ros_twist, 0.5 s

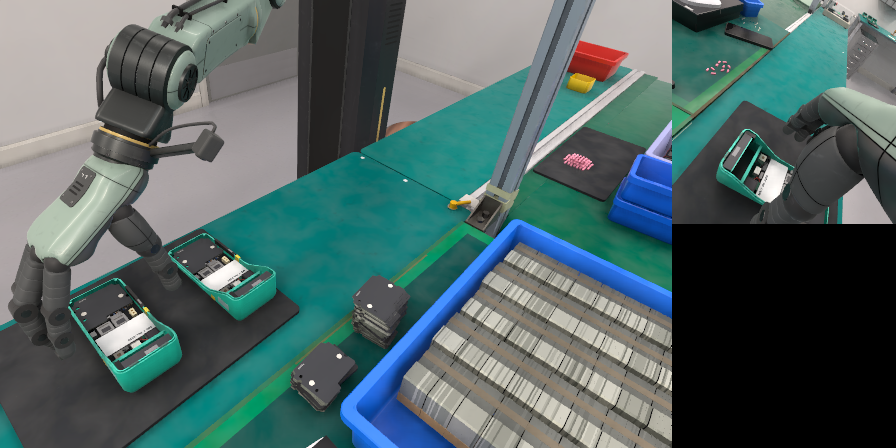R 602 326 68, 0 17 -98, 100 2 0, 108, tips 19 -7 149, 27 119 150, 5 121 150, -16 119 145. Camera 675 696 460, -59 -50 -64, -69 72 7

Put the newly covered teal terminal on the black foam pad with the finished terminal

twist: {linear: {x: -0.033, y: -0.020, z: 0.093}, angular: {x: 0.00, y: 0.00, z: 0.00}}
gripper: {position: 0.108}
thumb: {thumb_x: 0.000, thumb_y: 0.000, thumb_z: 0.000}
index: {index_x: 0.000, index_y: 0.000, index_z: 0.000}
middle: {middle_x: 0.000, middle_y: 0.000, middle_z: 0.000}
ring: {ring_x: 0.000, ring_y: 0.000, ring_z: 0.000}
